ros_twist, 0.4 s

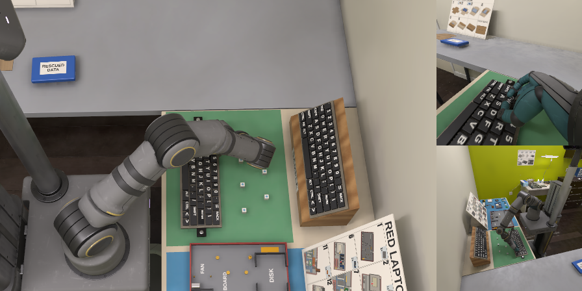R 319 304 24, -61 0 -79, 0 100 0, 6, tips 15 25 91, 15 50 92, 6 37 57. Base. Camera 274 -389 1443, 5 43 -90, 100 -4 4

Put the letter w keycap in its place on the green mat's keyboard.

twist: {linear: {x: 0.000, y: 0.000, z: -0.016}, angular: {x: 0.00, y: 0.00, z: 0.00}}
gripper: {position: 0.000}
thumb: {thumb_x: 0.002, thumb_y: -0.001, thumb_z: 0.000}
index: {index_x: 0.000, index_y: -0.002, index_z: -0.002}
middle: {middle_x: 0.000, middle_y: 0.000, middle_z: -0.003}
cmd_vel: {linear: {x: 0.000, y: 0.000}, angular: {z: 0.000}}
